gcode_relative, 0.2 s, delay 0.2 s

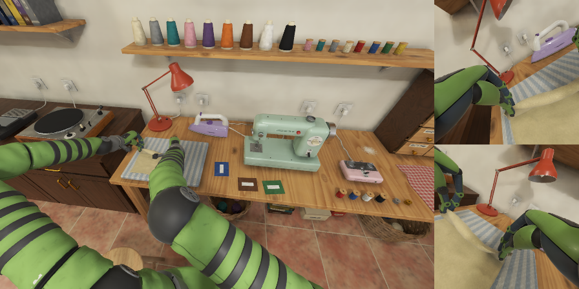R 663 319 101, 33 19 -92, 91 20 37, 0, tips 14 28 147, 23 40 144, 6 41 143. L 678 518 101, 33 -5 -94, -94 7 -33, 0, tips 14 -26 147, 22 -40 143, 6 -40 143. Camera 54 14 786, 71 9 -70, 13 -99 0

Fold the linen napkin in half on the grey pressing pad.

T1 G91 G1 X-13.0 Y0.1 Z-6.4 A0.1 B-2.3 C0.0 S0.0
T2 G91 G1 X-12.1 Y0.4 Z-5.7 A-0.4 B-2.4 C0.1 S0.0
